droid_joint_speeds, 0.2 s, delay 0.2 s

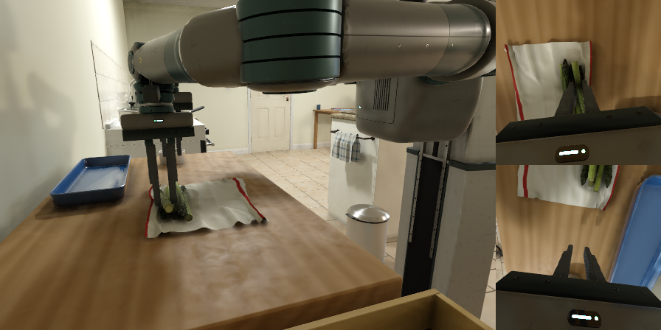R joints 89 24 -85 85 -92 95 -40, 670 -105 71, 0 -1 -100, 98 19 0, 28. L joints 86 30 -87 91 85 -98 -14, 647 176 32, -3 11 -99, 96 27 0, 19. Torso joints 677. Base. Camera 539 742 235, -10 -96 -24, -99 11 -2

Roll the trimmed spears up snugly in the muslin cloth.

[0.00, 0.00, 0.00, 0.00, 0.00, 0.00, 0.00, 0.78, 0.00, 0.00, 0.00, -0.01, 0.00, 0.00, 0.00, 0.84, 0.000, 0.000, 0.000, 0.00]
